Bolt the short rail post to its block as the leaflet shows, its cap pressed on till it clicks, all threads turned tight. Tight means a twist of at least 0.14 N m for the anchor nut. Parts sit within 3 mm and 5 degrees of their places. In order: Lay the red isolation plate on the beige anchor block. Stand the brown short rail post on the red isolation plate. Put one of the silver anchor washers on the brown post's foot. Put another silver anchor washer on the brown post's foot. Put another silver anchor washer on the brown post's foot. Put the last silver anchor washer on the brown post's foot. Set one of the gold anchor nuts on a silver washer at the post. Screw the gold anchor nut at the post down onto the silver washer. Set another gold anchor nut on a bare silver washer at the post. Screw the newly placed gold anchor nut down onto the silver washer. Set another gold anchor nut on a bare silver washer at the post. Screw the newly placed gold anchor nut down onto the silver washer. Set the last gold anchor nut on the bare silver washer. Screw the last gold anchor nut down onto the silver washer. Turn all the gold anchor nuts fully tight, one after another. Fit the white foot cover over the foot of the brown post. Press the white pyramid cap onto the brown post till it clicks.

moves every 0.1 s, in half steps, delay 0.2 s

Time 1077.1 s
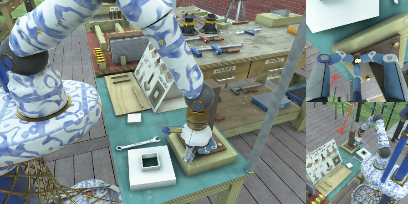C535 R528634367508599514550484585020t500482632i515509632m485509632e475506361

R501498498501424490500
R500498500503444492500
R500500500501474496500
hold
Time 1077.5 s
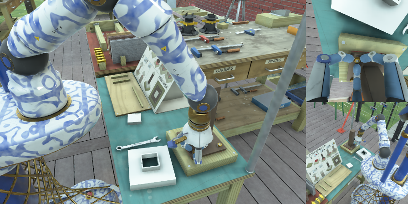C535 R528634367505598517497483599020t500482632i515509632m485509632e474509354

hold
hold
R500500500496508501500t500503500i497499500m502499500
R499500502491512501500t500505500i496498500m504498500
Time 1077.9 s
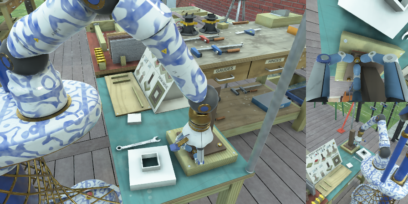C535 R528634367505598517491483598020t500482632i515509632m485509632e474510352

R499500504493510502500i496498500
Rt500504500i496497500m504498500
Rt500504500i496497500m504498500
Rt500499500i496497500m504498500
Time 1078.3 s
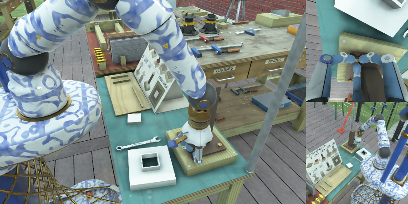C535 R528634368505599513497487599011t500487633i512507632m488507632e475508356

Rt500502498i496498497m504497497
Rt500503497i496498496
hold
hold
Rt500504498i496497497m505497497
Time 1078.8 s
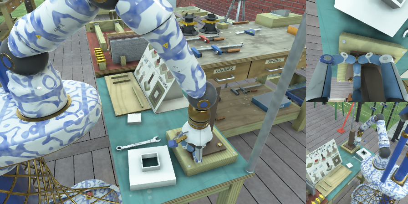C535 R528634368505599513497487599008t500488632i510506632m490506632e475508356

Ri495497496m505496496
Rt500505497i494496495m506496495
hold
Rt500506496i493495494m507495494
hold
Rt500507496i491495494m509494493
Ri491494493
Rt500508495i490494492m510493492
hold
Rt500509494i489493491m511492490
hold
Rt500510494i488492490m513491489
Rt500510493i487492489m513491488
hold
Rt500511493i486491488m514490487
Rt500512492i485490487m515490486
hold
Rt500513491i484490486m516489485
hold
R500500500500502500500i483489484m517488483
R500502500500510500500t500514490i482489484m518488483
R501502498499520502500
R499502497501526503500t500515489i481488482m519487481
R498502499501526503500
R500500500500492500500t500516488i480487480m520486479
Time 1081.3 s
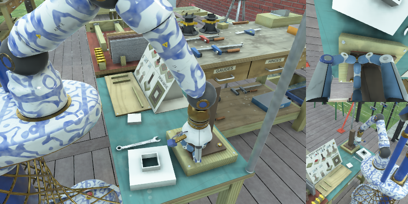C535 R528634368505599512504487599008t500488632i510506632m490507632e475508357

hold
hold
hold
hold
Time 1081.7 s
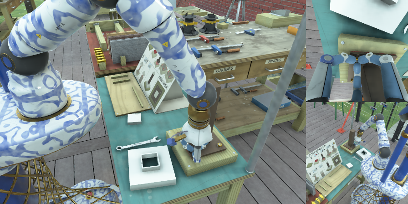C535 R528634368505599512505487599008t500488632i510506632m490507632e475508357

R501500498500510500500
R501502498500520500500
R501502498500524500500
R501502498502524501500
R501500498504526501500
